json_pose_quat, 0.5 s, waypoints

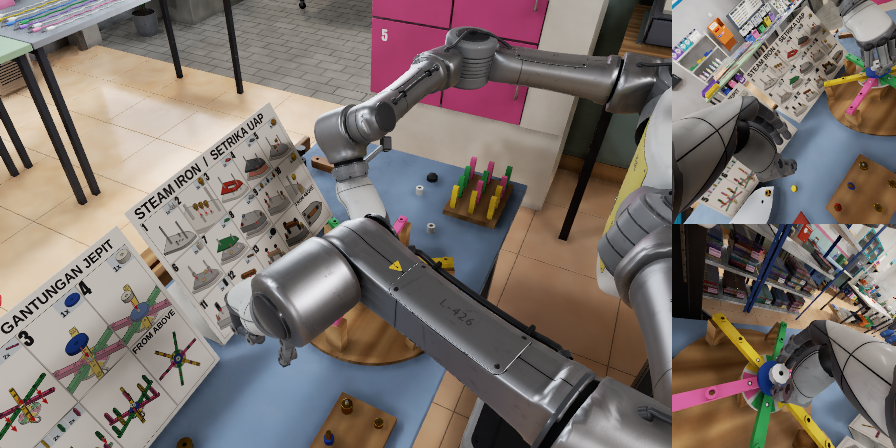R 499 209 122, 0 0 -100, -76 65 0, 34, tips 14 24 134, 25 74 135, 7 76 135, -11 43 71. L 483 533 244, 0 0 -100, -92 40 0, 32, tips 15 -27 134, 25 -75 135, 7 -75 135, -11 -44 71. Base. Camera 205 849 804, 38 -65 -66, -87 -48 -2
{"right": {"position": [0.499, 0.209, 0.122], "rotation": [0.001, 0.418, -0.908, 0.000], "gripper": 0.034, "thumb": [0.014, 0.024, 0.134], "index": [0.025, 0.074, 0.135], "middle": [0.007, 0.076, 0.135], "ring": [-0.011, 0.043, 0.071]}, "left": {"position": [0.483, 0.533, 0.244], "rotation": [0.001, -0.548, 0.837, -0.001], "gripper": 0.032, "thumb": [0.015, -0.027, 0.134], "index": [0.025, -0.075, 0.135], "middle": [0.007, -0.075, 0.135], "ring": [-0.011, -0.044, 0.071]}, "base": [0.000, 0.000, 0.000]}

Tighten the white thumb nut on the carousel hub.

{"right": {"gripper": 0.022, "thumb": [0.015, 0.028, 0.134], "index": [0.025, 0.070, 0.135], "middle": [0.007, 0.066, 0.135]}, "left": {"thumb": [0.014, -0.026, 0.134], "index": [0.025, -0.074, 0.135], "middle": [0.007, -0.076, 0.135]}}
